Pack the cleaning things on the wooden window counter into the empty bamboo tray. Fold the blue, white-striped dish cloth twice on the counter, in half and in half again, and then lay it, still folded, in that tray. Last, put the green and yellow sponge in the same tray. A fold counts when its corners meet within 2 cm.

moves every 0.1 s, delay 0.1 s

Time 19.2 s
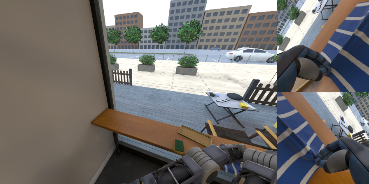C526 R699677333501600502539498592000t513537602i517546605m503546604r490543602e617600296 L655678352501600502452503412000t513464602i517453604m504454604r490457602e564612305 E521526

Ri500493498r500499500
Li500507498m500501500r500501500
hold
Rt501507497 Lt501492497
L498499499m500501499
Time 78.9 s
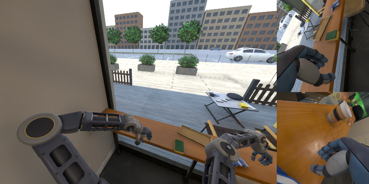C526 R698671341496599487598502482026t513520605i518559605m503559605r489559602e598617321 L511637352500600500411500454028t512481604i518440605m503441605r490440602e418565307 E521526

R484496516487496492500
R484498516487496492500
R484499516487497492500
R484501516487497492500
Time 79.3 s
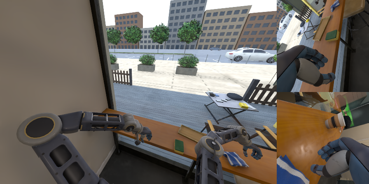C526 R692670348509595469599487489026t513520605i518559605m503559605r489559602e589622327 L511637352500600500411500454028t512481604i518440605m503441605r490440602e418565307 E521526

R484502515487496493500
R484503515487496493500
R484504515488497492500
R484505515488497492500
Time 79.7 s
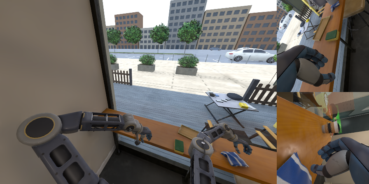C526 R685671354521585452597475498026t513520605i518559605m503559605r489559602e583629330 L511637352500600500411500454028t512481604i518440605m503441605r490440602e418565307 E521526

R485505514488496493500
R491503509492498496500
hold
R500499498500500500500
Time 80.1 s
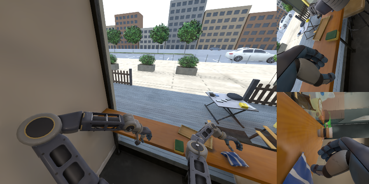C526 R680673360531574441594466507026t513520605i518559605m503559605r489559602e581636330 L511637352500600500411500454028t512481604i518440605m503441605r490440602e418565307 E521526

hold
hold
E498501
E483507
